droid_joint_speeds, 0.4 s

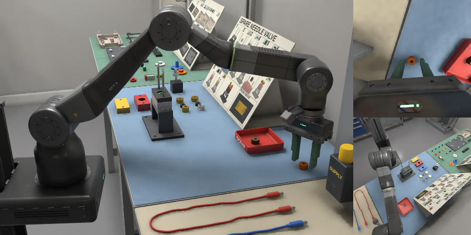R joints 9 58 41 0 82 -49, 729 -171 26, 0 0 -100, -64 77 0, 42. Torso joints 380. Base. Camera 363 -1150 598, 3 91 -41, 100 -4 -1

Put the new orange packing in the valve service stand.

[0.00, 0.01, 0.02, 0.00, -0.04, 0.00, 0.62, 0.000, 0.000, 0.000, 0.000]
